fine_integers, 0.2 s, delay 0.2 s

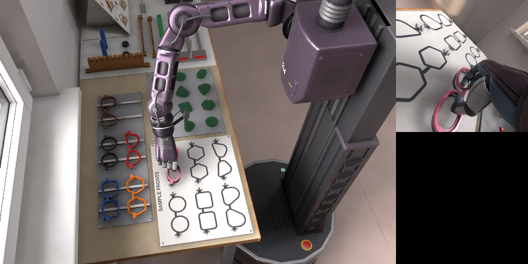R 456 49 13, -1 4 -100, -3 100 4, 11, tips 14 20 90, 15 50 92, 5 37 57, -8 35 50, -18 34 46. Base. Camera 480 706 1119, -9 -57 -82, -99 15 1
45628,4852,1281,412,-31293,-674,1054,1410,2045,9006,1533,5015,9181,530,3703,5654,-834,3494,5012,-1822,3396,4551,0,0,0

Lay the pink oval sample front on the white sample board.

45888,4856,1244,1154,-31259,-722,679,1357,2209,8966,1572,4625,9026,529,3698,5606,-834,3427,4973,-1821,3402,4553,0,0,0
